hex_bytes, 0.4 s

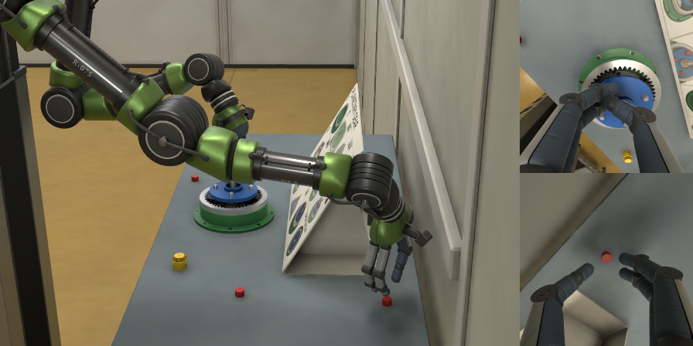R 219 800 1355, 0 100 0, -66 0 -75, 34, tips 0 -26 145, 12 25 146, -12 25 147. L -78 758 1786, 0 100 0, 77 0 -63, 0, tips 0 -7 140, 12 6 143, -12 5 143. Base. Camera 852, -1 39 92, 100 2 0

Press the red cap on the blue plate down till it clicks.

7FB7FE7FD800800800BAA8008008008008008008008008008038027EB800800800E0880088F80580074D7F8800741803800800800
